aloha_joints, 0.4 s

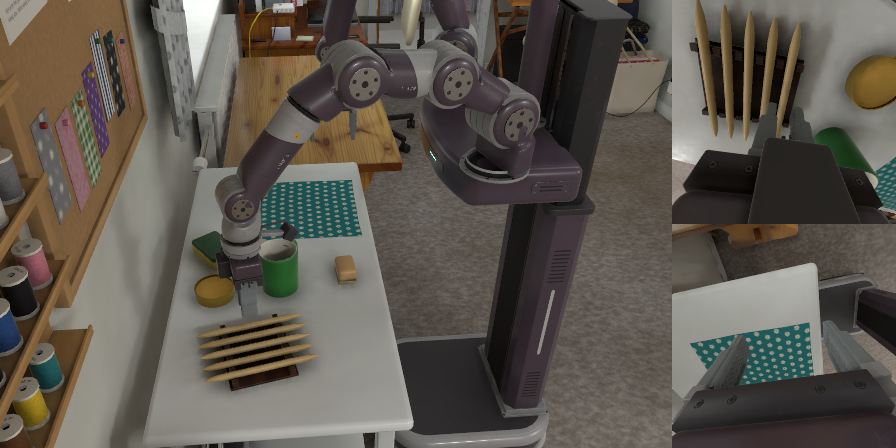R joints 14 18 29 119 -1 14 -103, 341 -258 119, -1 0 -100, -100 1 1, 94. L joints 17 55 15 69 0 40 -4, 537 335 73, 1 0 -100, 23 -97 0, 21. Torso joints 742. Base. Camera 434 1219 833, -6 -83 -56, -100 7 -1
[0.299, 0.955, 0.261, 1.209, 0.000, 0.701, -0.070, 0.22, 0.240, 0.319, 0.511, 2.069, -0.011, 0.249, -1.794, 1.00, 0.742, 0.000, 0.000, 0.000]

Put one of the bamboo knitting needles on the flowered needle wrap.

[0.299, 0.939, 0.267, 1.210, 0.000, 0.711, -0.070, 0.22, 0.239, 0.301, 0.504, 2.075, -0.010, 0.267, -1.794, 1.00, 0.728, 0.000, 0.000, 0.000]
